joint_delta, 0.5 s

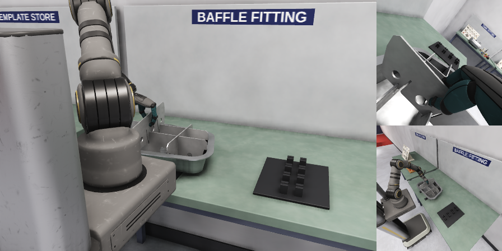R joints -45 37 -10 99 -35 69 145, 444 136 132, 14 -9 -99, 5 -99 9, 0, tips 13 33 104, 20 43 105, 6 42 105. Torso joints 590. Base. Camera -422 -402 483, 86 39 -34, 41 -91 0

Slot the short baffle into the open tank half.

R505527500481501490501501t504528485i496486492m498486491 B500500500
